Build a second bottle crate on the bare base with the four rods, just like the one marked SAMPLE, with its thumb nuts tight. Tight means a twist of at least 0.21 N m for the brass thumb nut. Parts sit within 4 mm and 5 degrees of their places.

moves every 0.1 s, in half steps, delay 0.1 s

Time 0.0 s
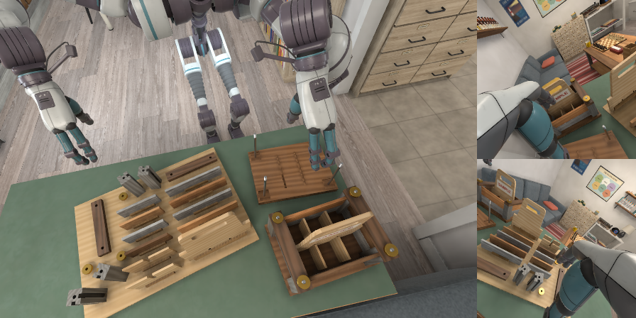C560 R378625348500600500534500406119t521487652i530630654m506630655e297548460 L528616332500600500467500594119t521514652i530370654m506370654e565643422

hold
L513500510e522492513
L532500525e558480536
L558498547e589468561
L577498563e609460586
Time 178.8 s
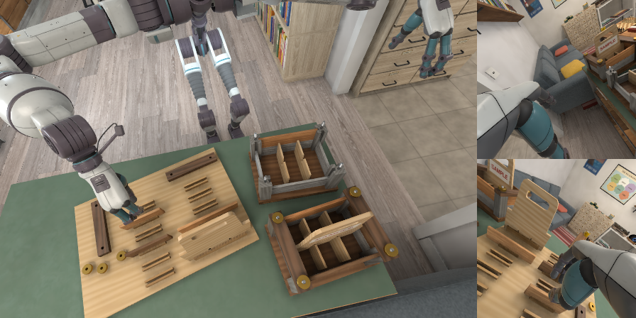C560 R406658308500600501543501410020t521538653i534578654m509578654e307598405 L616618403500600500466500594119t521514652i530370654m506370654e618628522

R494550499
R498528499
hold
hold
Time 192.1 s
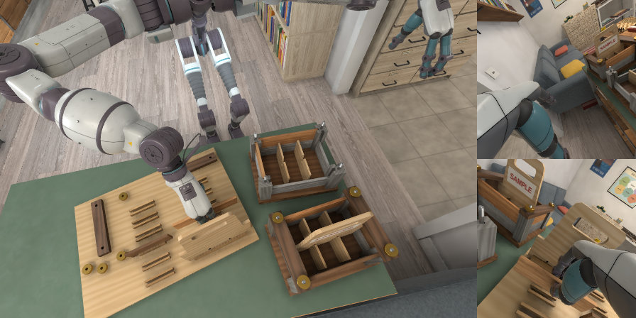C560 R458667305500600500543500409003t521546653i533570654m509570654e343589376 L616618403500600500466500594119t521514652i530370654m506370654e617628522

R526412508498504499500e516460500
R534398513499506502500e522458499
R548388516499506502500e537444496
R560398521500506500500e548444493
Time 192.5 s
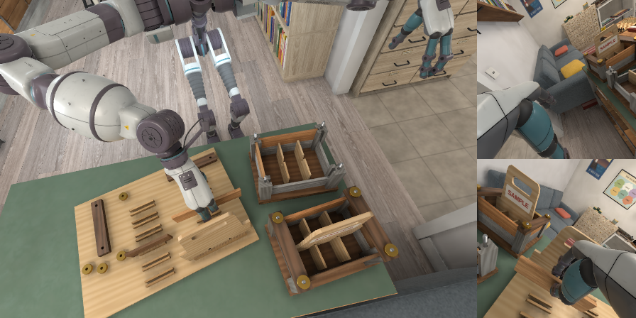C560 R463650307500600499540499408003t521546653i533570654m509570654e346581376 L616618403500600500466500594119t521514652i530370654m506370654e618628521

R578408525500508500500e562444489
R592424528500510500500e579452483
R604436532497510501500e591454483
R607446534497510501500e599456485
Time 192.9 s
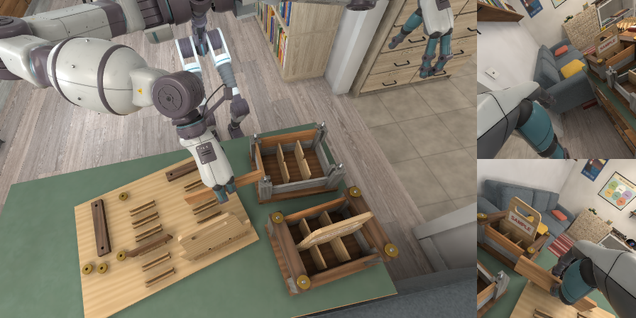C560 R479630312501600499534499406003t521546653i533570654m509570654e360570374 L616618403500600500466500594119t521514652i530370654m506370654e617628521

R611456536498510499500e604460488
R612462537498510499500e609466491
R612472537497510501500e610468497
R608480537497508501500e611476500
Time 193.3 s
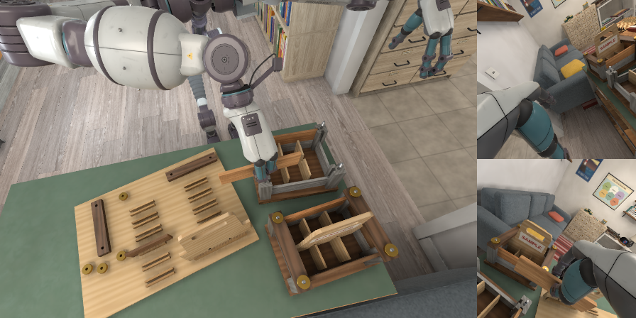C560 R503620320501600498526498404003t521546653i533570654m509570654e382561371 L616618403500600500466500594119t521514652i530370654m506370654e618628521

R603494534498508499500e605484503
R595512532498508499500e597494503
R576534525498508499500e581508500
R554552518498506499500e559518497
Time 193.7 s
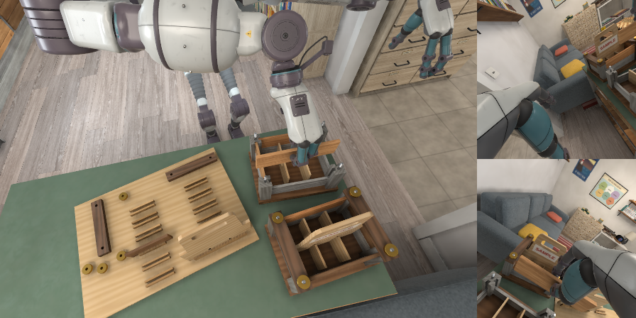C560 R526619327500600497520497402003t521546653i533570654m509570654e405558372 L616618403500600500466500594119t521514652i530370654m506370654e618628521

R529564510e536524493
R511564504e515526490
R498558499e502526489
R494544499
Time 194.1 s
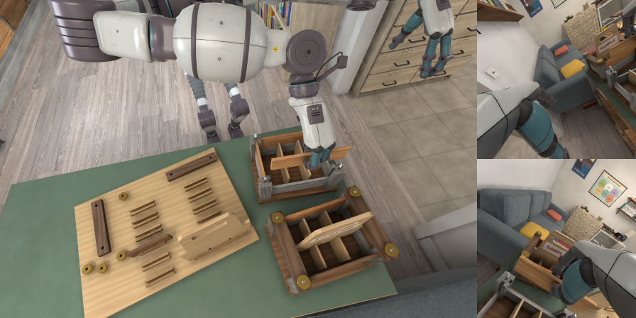C560 R534632330500600496517496402003t521546653i533570654m509570654e414562370 L616618403500600500466500594119t521514652i530370654m506370654e617628521

R496526500
hold
Rt501520493m499490496
hold
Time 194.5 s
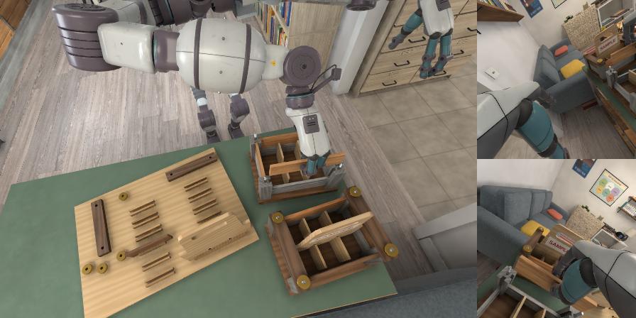C560 R533638330501600496517496402003t521546653i533570654m509570654e414565369 L616618403500600500466500594119t521514652i530370654m506370654e617628521

hold
R500504500
R499512502498502499500
R499528502
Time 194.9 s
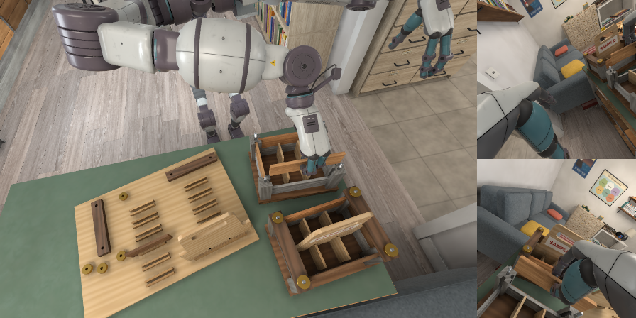C560 R533638330501600496517496402003t521546653i533570654m508570655e414566369 L616618403500600500466500594119t521514652i530370654m506370654e617628521

R500540500
R500544500e503516495
R500538500e502512497
R500528500e502512497
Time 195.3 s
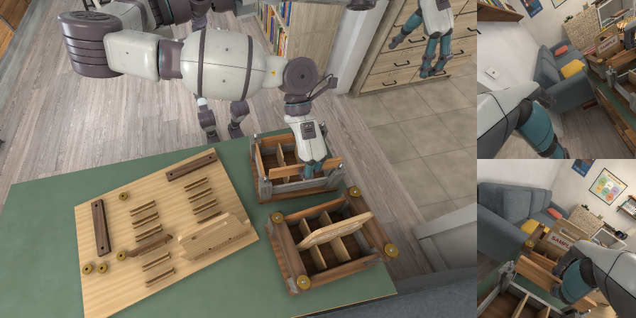C560 R533646330501600496516495401003t521546653i533570654m508570655e415569368 L616618403500600500466500594119t521514652i530370654m506370654e617628521

R499522502e502512497
Re498504499
hold
hold
